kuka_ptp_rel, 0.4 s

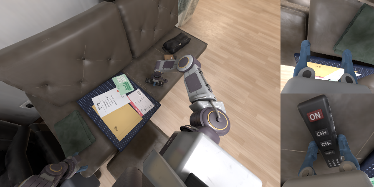R joints 88 50 38 67 38 -17 -88, 376 -437 30, 0 0 -100, -43 90 0, 45. L joints 145 12 -5 124 7 -19 -104, 325 282 214, 0 0 -100, 100 0 0, 72. Torso joints 397. Base. Camera 198 -41 795, 24 -27 -93, -74 -68 0

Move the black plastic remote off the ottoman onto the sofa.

R: PTP_REL {A1 -2.30, A2 -1.10, A3 0.15, A4 -2.06, A5 -1.59, A6 -0.51, A7 0.39}
R: GRIP(35.3)
